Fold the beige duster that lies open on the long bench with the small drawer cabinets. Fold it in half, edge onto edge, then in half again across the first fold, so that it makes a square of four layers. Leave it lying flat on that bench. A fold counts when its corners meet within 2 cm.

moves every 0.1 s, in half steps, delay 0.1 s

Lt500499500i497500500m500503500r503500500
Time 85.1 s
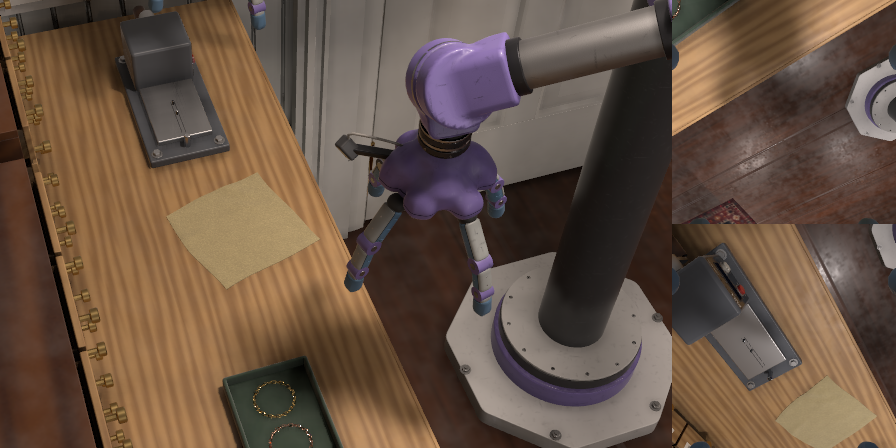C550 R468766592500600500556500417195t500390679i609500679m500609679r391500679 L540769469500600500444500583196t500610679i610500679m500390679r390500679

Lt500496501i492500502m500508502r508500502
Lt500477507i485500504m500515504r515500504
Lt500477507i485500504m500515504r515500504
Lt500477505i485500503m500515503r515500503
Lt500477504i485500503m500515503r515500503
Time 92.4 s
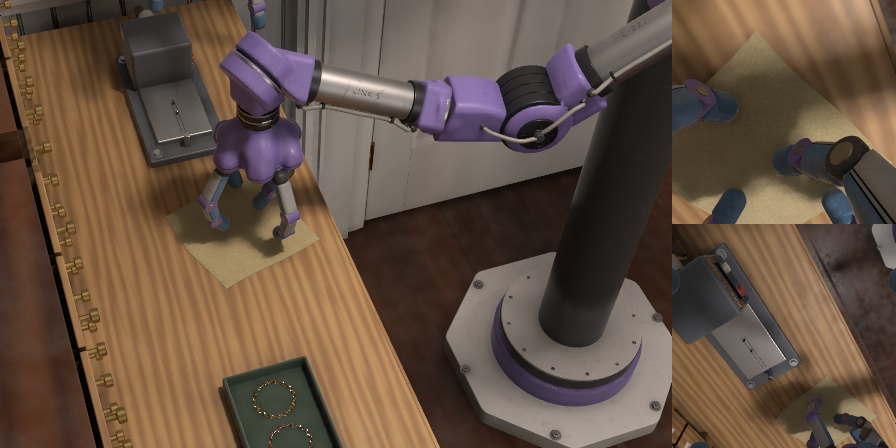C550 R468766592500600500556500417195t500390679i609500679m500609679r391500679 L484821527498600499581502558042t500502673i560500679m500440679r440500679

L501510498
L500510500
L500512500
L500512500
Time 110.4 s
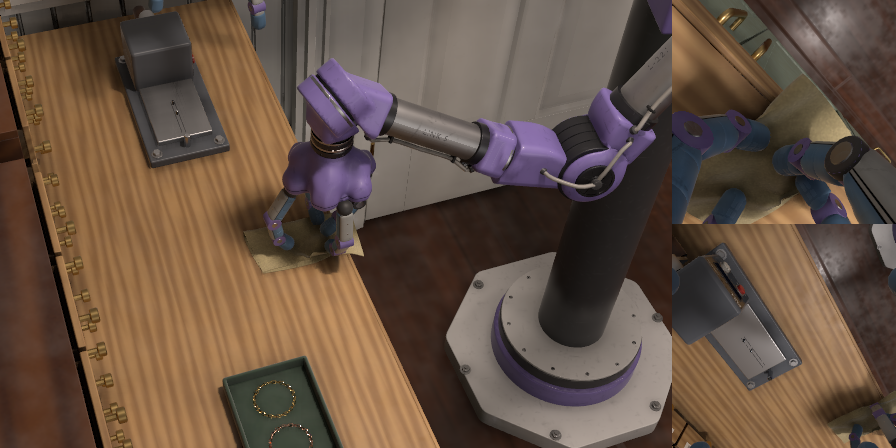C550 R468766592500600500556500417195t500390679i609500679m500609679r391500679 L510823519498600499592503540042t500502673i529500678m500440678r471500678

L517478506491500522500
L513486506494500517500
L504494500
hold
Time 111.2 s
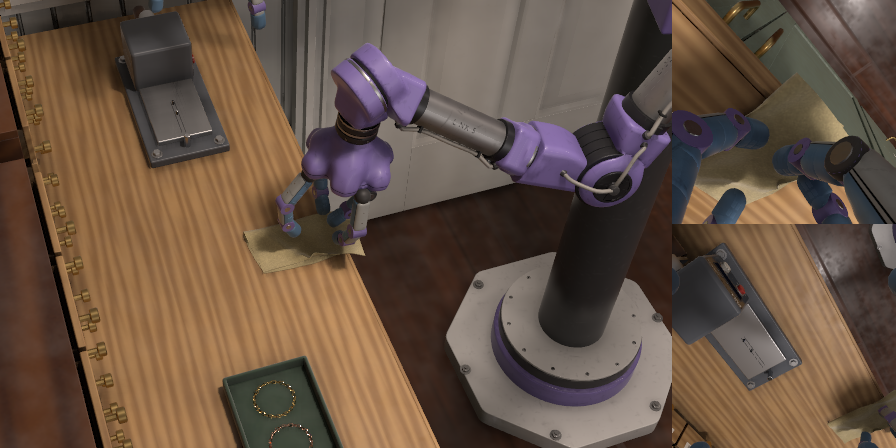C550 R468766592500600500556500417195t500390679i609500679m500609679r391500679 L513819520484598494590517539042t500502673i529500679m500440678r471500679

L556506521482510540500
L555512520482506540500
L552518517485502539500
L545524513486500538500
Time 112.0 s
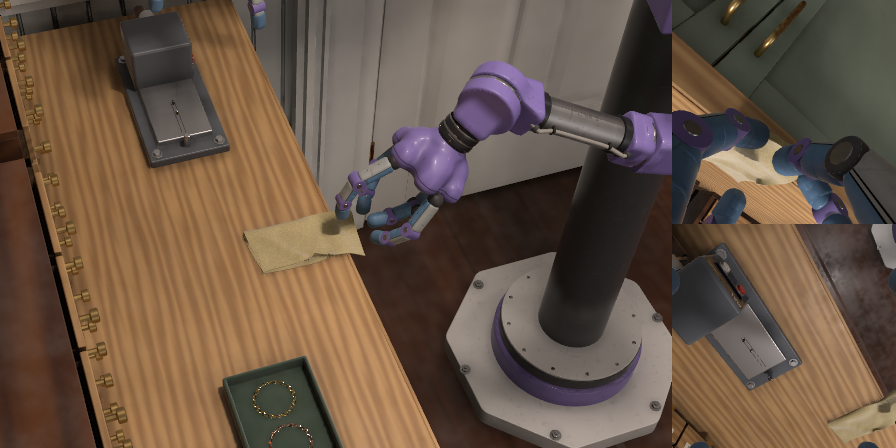C550 R468766592500600500556500417195t500390679i609500679m500609679r391500679 L529827525436573477569568525042t500502673i529500679m500440678r471500679

L504544500488500534500
L495544496488500534500
L486542493489500532500
L476530490491500527500
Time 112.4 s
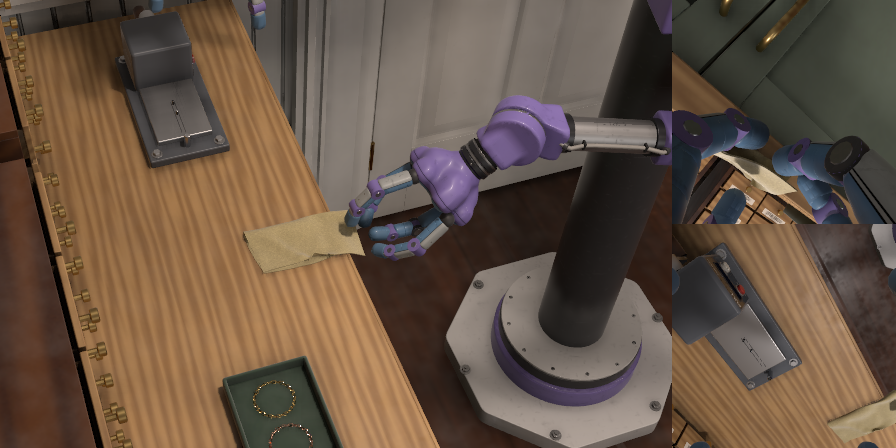C550 R468766592500600500556500417195t500390679i609500679m500609679r391500679 L528835524421554471551584518042t500502673i529500679m500440678r471500679

L470518492493500519500
L470506492497500510500
L475496492
L484482492
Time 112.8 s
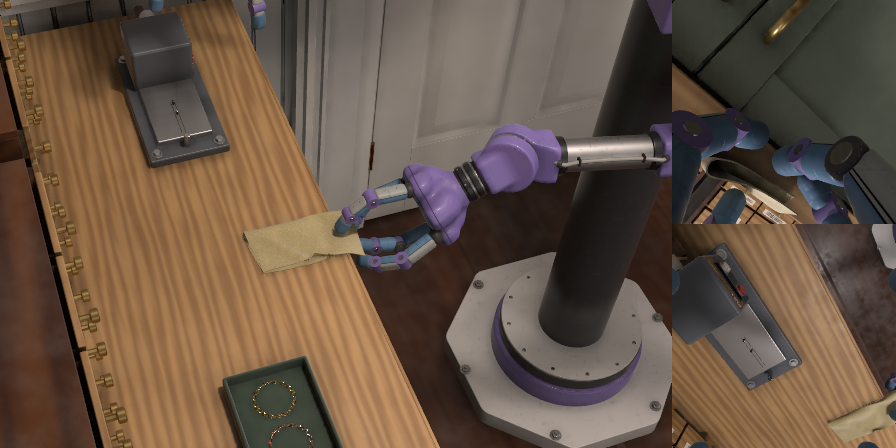C550 R468766592500600500556500417195t500390679i609500679m500609679r391500679 L522837522415543469541590515042t500502673i529500679m500440678r471500679

L493474496500500500500
L498470499
L498468499
L500474500
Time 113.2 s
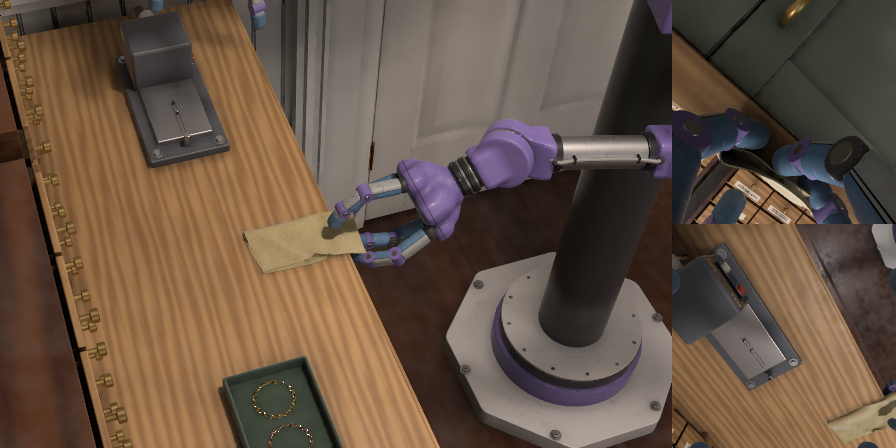C550 R468766592500600500556500417195t500390679i609500679m500609679r391500679 L521832521415543469541590515042t500502673i529500679m500440678r471500679

L499478502
L499488502
hold
hold
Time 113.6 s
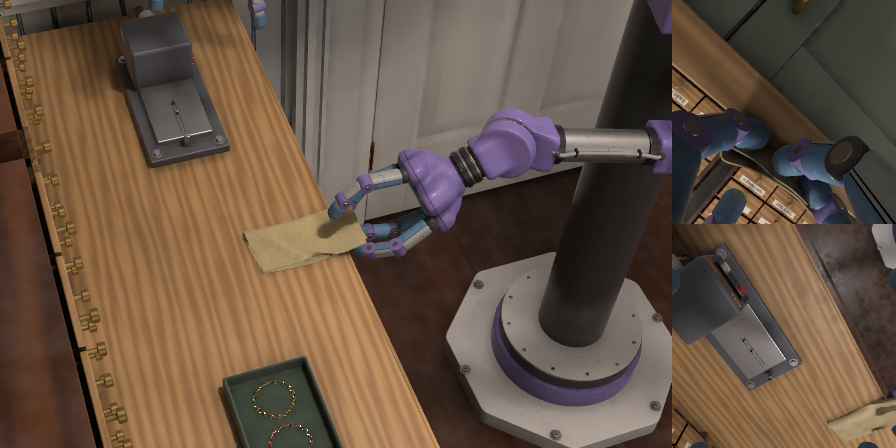C550 R468766592500600500556500417195t500390679i609500679m500609679r391500679 L521828522415543470541590515042t500502673i529500679m500440678r471500679

hold
Lm500506502
hold
hold
Lm500506502
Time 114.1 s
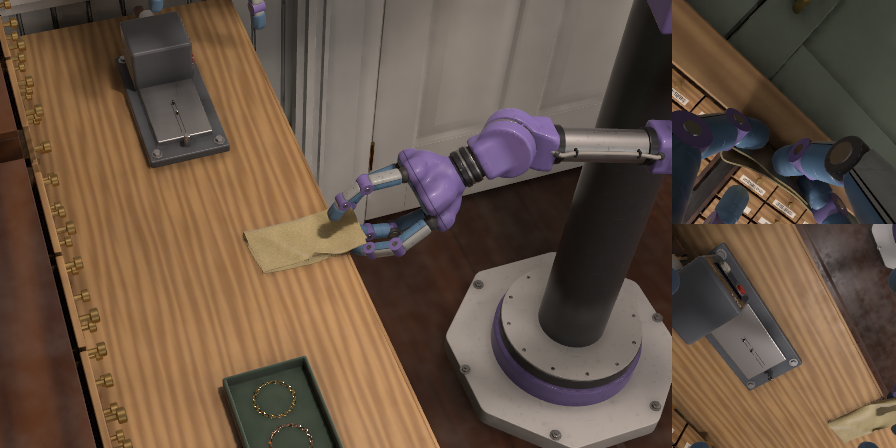C550 R468766592500600500556500417195t500390679i609500679m500609679r391500679 L521828522415543469540590515037t500502673i529500679m500445680r471500679

Lm500506502
Lm500506502
Lm500506501
Lm500506501
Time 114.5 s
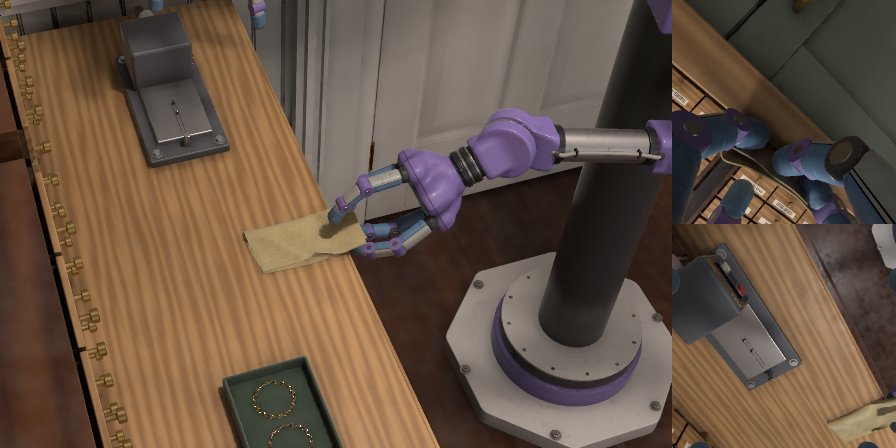C550 R468766592500600500556500417195t500390679i609500679m500609679r391500679 L521828522415543469541590515031t500502673i529500679m500451682r471500679

Lm500506501
Lm500506501
Lm500506501
Lm500506501
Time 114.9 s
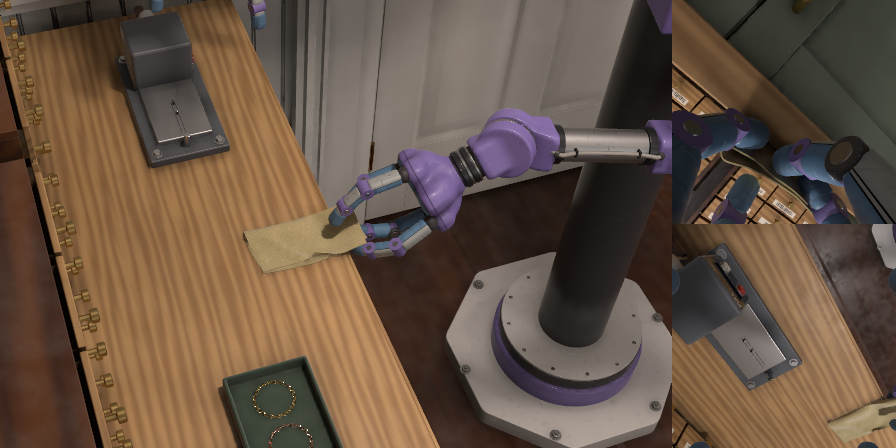C550 R468766592500600500556500417195t500390679i609500679m500609679r391500679 L521828522415543469541590515024t500502673i529500679m500458684r471500679

Lm500506501
Lm500506500
Lm500506500
L500498500m500506500
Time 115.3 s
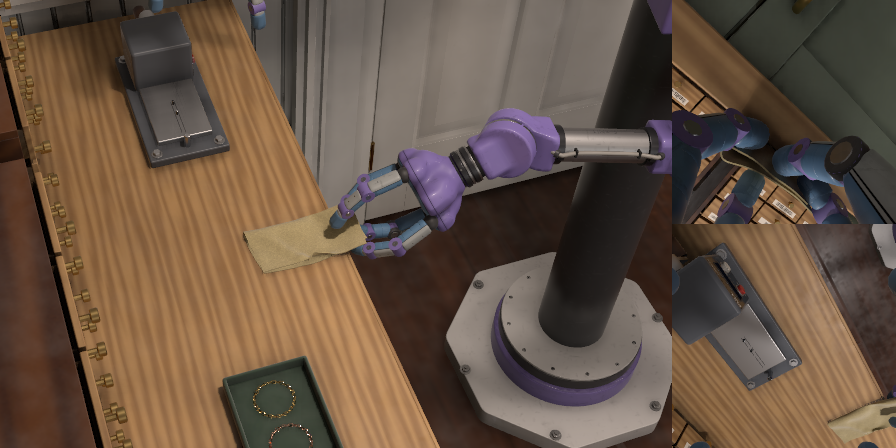C550 R468766592500600500556500417195t500390679i609500679m500609679r391500679 L521828522415543469540590515018t500502673i529500679m500465684r471500679

Lm500506500
L500496500m500508499
L498492499501500498500m500509498
L495482497504500487500m500509498
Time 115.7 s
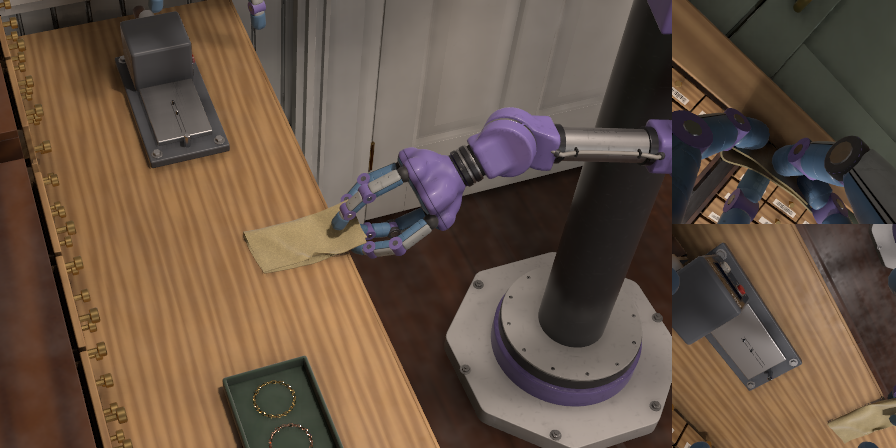C550 R468766592500600500556500417195t500390679i609500679m500609679r391500679 L521827522415544470541590515009t500502673i529500679m500473684r471500679

L493474496509500473500m500509497
L488470497512500466500m500509497
L480472495514502462500m500510497
L475472492514502462500m500509497
